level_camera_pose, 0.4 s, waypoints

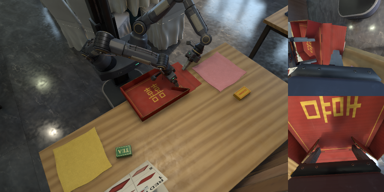R 105 895 703, 29 94 18, -54 1 84, 104. L 200 909 810, -57 74 -36, 62 68 40, 0. Base. Camera 1706, -7 83 55, 100 8 0
R526724426529594518446501584104 L550727452443574464562568540000 B500500500

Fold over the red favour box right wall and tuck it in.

R519725421528594518446500584104 L550728452444574464562567540004
